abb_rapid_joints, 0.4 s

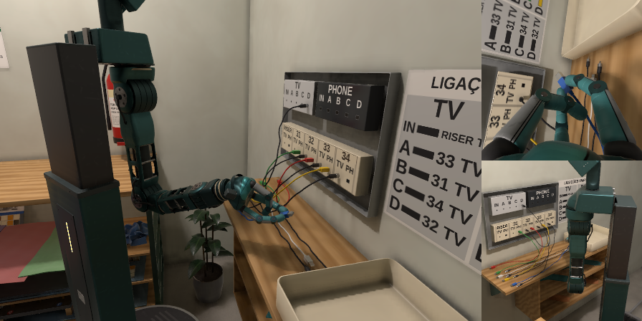R joints 85 -4 117 109 -4 83, 160 -499 150, 26 -93 -27, 8 30 -95, 24, tips 0 29 107, 13 8 153, -14 8 153. Torso joints 633. Base. Camera -421 -826 493, 75 60 -30, 63 -78 1
MoveAbsJ [84.5,-4.1,117.0,108.6,-3.7,82.6], vmax, fine, tool0;
g_MoveTo 23.6;
Set_thumb [0.0,29.3,106.6];
Set_index [13.3,7.7,153.3];
Set_middle [-13.6,7.9,153.4];
Set_torso [633.0];
Set_base [0.0,0.0,0.0];

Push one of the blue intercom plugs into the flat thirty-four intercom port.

MoveAbsJ [92.1,8.7,110.4,91.8,-32.5,108.5], vmax, fine, tool0;
g_MoveTo 8.9;
Set_thumb [0.0,29.4,106.0];
Set_index [2.5,1.8,147.6];
Set_middle [-2.4,2.7,148.4];
